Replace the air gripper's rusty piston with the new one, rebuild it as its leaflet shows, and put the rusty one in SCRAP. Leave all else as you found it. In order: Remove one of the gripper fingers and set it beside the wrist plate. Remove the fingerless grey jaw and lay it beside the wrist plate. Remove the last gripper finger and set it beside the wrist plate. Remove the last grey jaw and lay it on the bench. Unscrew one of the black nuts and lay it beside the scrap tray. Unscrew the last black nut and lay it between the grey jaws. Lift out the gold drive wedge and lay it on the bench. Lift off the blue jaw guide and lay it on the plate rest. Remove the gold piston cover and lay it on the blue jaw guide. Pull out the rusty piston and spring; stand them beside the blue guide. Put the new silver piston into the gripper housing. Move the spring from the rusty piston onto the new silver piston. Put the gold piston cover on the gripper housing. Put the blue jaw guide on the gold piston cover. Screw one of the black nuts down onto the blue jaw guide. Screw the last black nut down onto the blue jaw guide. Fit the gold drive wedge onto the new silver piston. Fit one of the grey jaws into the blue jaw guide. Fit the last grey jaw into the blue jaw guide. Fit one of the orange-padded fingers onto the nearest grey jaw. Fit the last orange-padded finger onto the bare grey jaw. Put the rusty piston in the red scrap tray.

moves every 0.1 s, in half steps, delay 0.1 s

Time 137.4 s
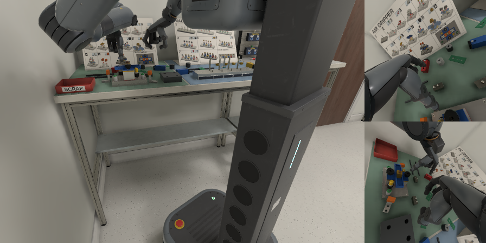C528 R471528481499600500408499540021t517521608i526572609m506544575r487540567e566435498 L425537486500600500542500409068t517511622i529396624m506456575r487460566e434503374

L507490486500528500500t500484501i499515501e483484479
L512492478500542500500t500488500i499510500e478478468
L516492472502558499500t500489500i499509500
L519494466502570499500t500487500i499510500
L521496463499576498500t500488500i499510500
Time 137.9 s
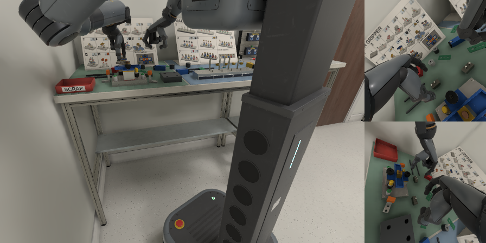C528 R471528481499600500408499540021t517521608i526572609m506544575r487540567e566435498 L428535480499600500500500400035t517488624i527416626m506456575r487460566e428497366

L521496463499578498500i499510500
L522494465501578497500t500499499i500504499m500500499
L522494465501578497500t501487498i499515497m500500497r500500498
L523494462499578498500t500501500i500503500m500500499r500500501
L521494463499578498500t500496500i499507499r500500501
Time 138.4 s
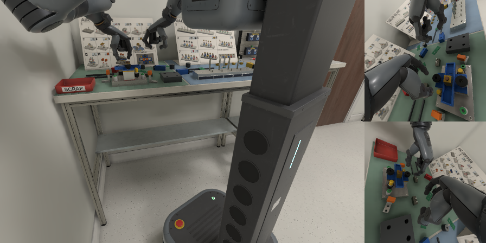C528 R471528481499600500408499540021t517521608i526572609m506544575r487540567e566435498 L434534470499600500434500425015t517476623i525432624m506456573r487460565e425491365

L522496465499578498500t499505501i500495501m500500502
L522496465499578498500m500500501
L524496464499578498500t500502500
L522496465498576501500t500501500
L520496466498572501500
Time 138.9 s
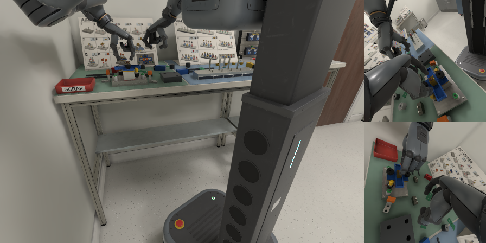C528 R471528481499600500408499540021t517521608i526572609m506544575r487540567e566435498 L440533460500600501401500486021t517480623i526427625m506456575r487460567e425489373

L519496468497566499500
L516496476497554499500
L512498482500542500500
L507498486500530500500e498488510
L506500489498518501500e494484507
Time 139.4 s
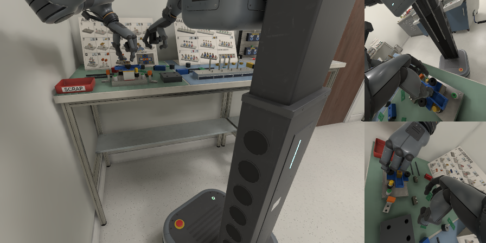C528 R471528481499600500408499540021t517521608i526572609m506544575r487540567e566435498 L443532454500600501405500531022t517480624i526427625m506456575r487460567e425487377

L502500495498508501500
hold
hold
hold
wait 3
L500512500t500498500i500501500
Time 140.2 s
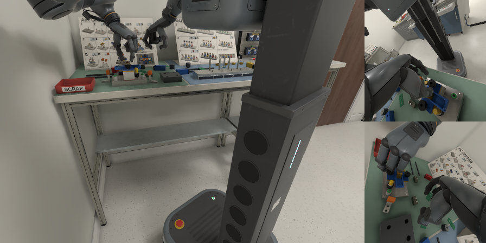C528 R471528481499600500408499540021t517521608i526572609m506544575r487540567e566435498 L443532453500600500406500535022t517480624i526427625m506456575r487460567e425486378

L498524501t501490498i499509498m500500499r500500499
L497526499t500498500i500502500m500500501r500501500
L500522500t500492499i499507499m500500499r500500499
L502514499t501483496i499516496m500500497r500500497
Lt500502501i500498501m500499500r500499500
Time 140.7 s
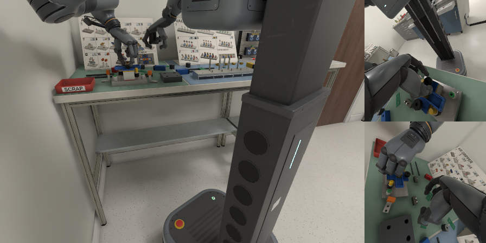C528 R471528481499600500408499540021t517521608i526572609m506544575r487540567e566435498 L443538453500600500406500534009t517472623i525435624m506456574r487460566e426488378

Lt500506501m500500501r500500501
Lt501498500i500502500
Lt502481495i499518494m500500498r500500499
Lt503468489i497530487m500500497r500500497
Lt500495499i500504499m500500501r500500501
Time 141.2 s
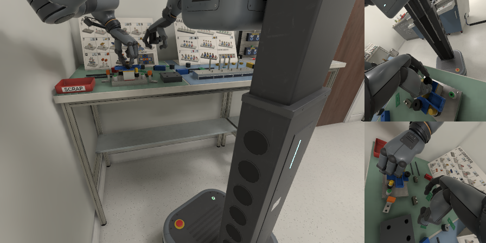C528 R471528481499600500408499540021t517521608i526572609m506544575r487540567e566435498 L443538453500600500406500534008t516471623i525436624m506456573r487459565e426488378

Lt503483495i499516494m500500499r500500499
L501498502t505471488i497528487m500500497r500500497
Lt505467486i497531485m500500497r500500497
Lt506467486i498532484m500500497r500500497
Lm500500497r500500497
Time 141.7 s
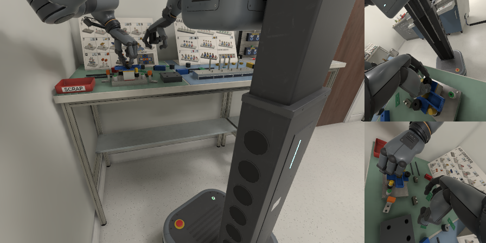C528 R471528481499600500408499540021t517521608i526572609m506544575r487540567e566435498 L443538453500600500406500534006t513469622i525437624m506456570r487460562e426488378

hold
Lt509468486m500500497r500500497
L502498504500494500500
L501498502500458500500m500500497r500499498
L501498502500420500500
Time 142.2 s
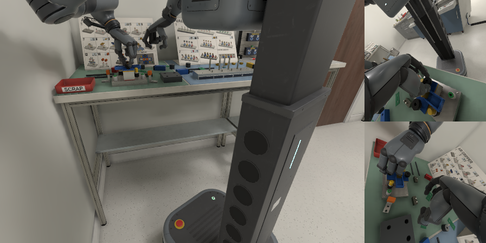C528 R471528481499600500408499540021t517521608i526572609m506544575r487540567e566435498 L443538453500600499403500522006t514470622i525437624m506456566r487459558e425488375

L498498501500400500500
L498498501500394500500t510468486m500499499r500499499e494502401
L498498501501396502500
L498498501501396502500
L497500497500398500500
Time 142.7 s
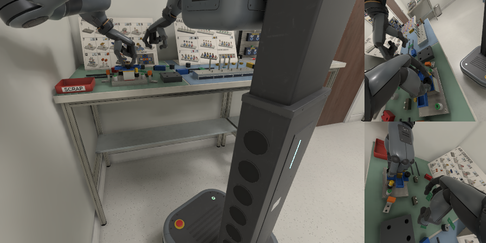C528 R471528481499600500408499540021t517521608i526572609m506544575r487540567e566435498 L443538453499600499425499434007t514470623i525437624m506455564r487458557e424489351

L498500496500398500500
L498500496500396500500e523524445
L498500496501402502500
L499500498503438501500
L499500498
